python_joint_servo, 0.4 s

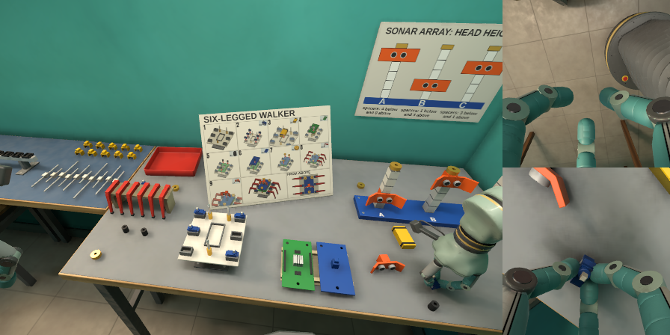R joints 102 94 -123 113 -124 84 -91, 298 -517 29, 0 0 -100, -4 -100 0, 9, tips 0 -15 147, 8 8 144, -7 8 145. L joints 109 63 -83 129 -114 129 -67, 348 286 282, 0 0 -100, 0 -100 0, 30, tips 0 23 147, 20 -11 147, -20 -11 147. Torso joints 356. Base. Head -13 38. Camera 108 -21 604, 77 -18 -62, -23 -97 0
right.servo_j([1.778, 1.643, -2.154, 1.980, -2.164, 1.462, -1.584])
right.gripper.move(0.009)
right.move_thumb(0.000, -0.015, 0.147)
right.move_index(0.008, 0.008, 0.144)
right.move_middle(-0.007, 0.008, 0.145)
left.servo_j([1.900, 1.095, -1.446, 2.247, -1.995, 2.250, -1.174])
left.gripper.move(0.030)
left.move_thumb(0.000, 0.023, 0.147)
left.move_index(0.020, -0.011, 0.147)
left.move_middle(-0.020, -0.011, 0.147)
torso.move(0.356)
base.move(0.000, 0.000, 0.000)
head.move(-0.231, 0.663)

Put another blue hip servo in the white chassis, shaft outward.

right.servo_j([1.757, 1.509, -2.107, 2.224, -2.243, 1.521, -0.874])
right.gripper.move(0.000)
right.move_thumb(0.000, -0.004, 0.142)
right.move_index(0.003, 0.002, 0.141)
right.move_middle(-0.002, 0.000, 0.141)
left.servo_j([1.900, 1.095, -1.447, 2.246, -1.995, 2.250, -1.175])
left.move_index(0.020, -0.012, 0.147)
left.move_middle(-0.020, -0.012, 0.147)
head.move(-0.233, 0.663)
